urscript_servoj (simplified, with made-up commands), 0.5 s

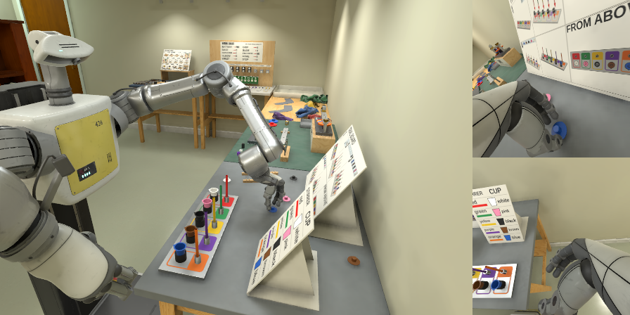R joints 111 111 -115 110 -56 59 -139, 460 -367 221, -26 65 -72, 84 -21 -50, 47, tips 13 19 135, 26 83 135, 7 83 136, -11 44 71. L joints 107 35 -123 79 -93 70 -56, 688 182 29, 0 0 -100, -49 -87 0, 26, tips 15 -30 135, 26 -72 136, 7 -72 135, -11 -44 71. Torso joints 636. Base. Camera 748 -661 579, -21 89 -40, 97 24 1
right: servoj([1.9304, 1.9341, -2.0080, 1.9204, -0.9760, 1.0327, -2.4184])
right: rq_move(138)
right: set_thumb([0.013, 0.019, 0.135])
right: set_index([0.026, 0.083, 0.135])
right: set_middle([0.007, 0.083, 0.136])
right: set_ring([-0.011, 0.044, 0.071])
left: servoj([1.8612, 0.6161, -2.1504, 1.3712, -1.6152, 1.2275, -0.9811])
left: rq_move(191)
left: set_thumb([0.015, -0.030, 0.135])
left: set_index([0.026, -0.072, 0.136])
left: set_middle([0.007, -0.072, 0.135])
left: set_ring([-0.011, -0.044, 0.071])
set_torso([0.636])
set_base([0.000, 0.000, 0.0000])

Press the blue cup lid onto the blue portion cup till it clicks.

right: set_thumb([0.014, 0.019, 0.135])
right: set_middle([0.007, 0.082, 0.136])
left: servoj([1.8510, 0.6097, -2.1518, 1.3677, -1.6226, 1.2222, -0.9714])
left: rq_move(211)
left: set_thumb([0.016, -0.032, 0.134])
left: set_index([0.025, -0.070, 0.135])
left: set_middle([0.007, -0.069, 0.135])
set_base([0.000, 0.000, -0.0002])
